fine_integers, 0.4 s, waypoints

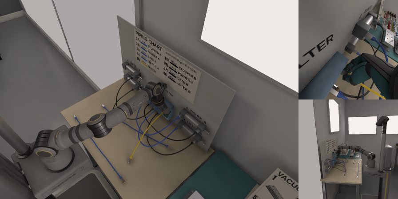R 645 -156 127, 27 36 -89, -1 -93 -38, 7, tips 9 30 104, 17 50 105, 4 50 105. Base. Camera 108 -642 1058, 43 50 -75, 76 -65 1
64453,-15566,12678,-27318,828,-3782,675,918,3042,10351,1710,4991,10518,377,4962,10545,0,0,0

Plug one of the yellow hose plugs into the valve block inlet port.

64206,-15594,12547,-27302,622,-3939,0,1914,6243,8651,1648,2665,9321,420,3657,9845,0,-2,-2
